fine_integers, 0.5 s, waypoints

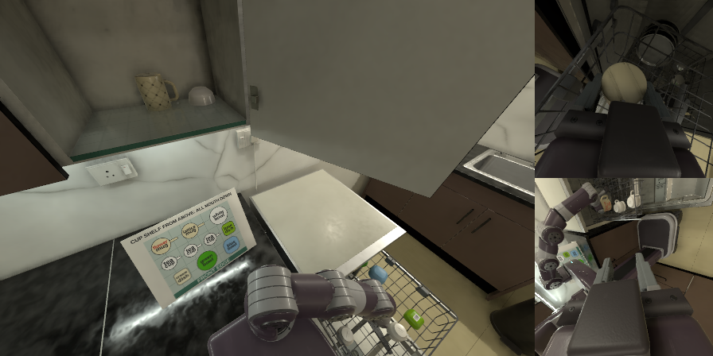R 290 -403 1031, 1 70 -71, -1 -71 -70, 42. L 390 180 663, -25 73 -64, 95 32 0, 72. Base. Head 60 40. Camera -15 71 1643, 38 66 -64, 87 -50 0
28991,-40332,103086,-23632,152,-120,4188,38992,18012,66297,-13692,-19075,-6384,7244,0,0,0,10475,6985

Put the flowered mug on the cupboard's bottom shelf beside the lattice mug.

28965,-40348,103091,-23639,152,-120,4188,39507,11875,78729,-14122,-19189,-6327,6230,10,4,1,10459,6983
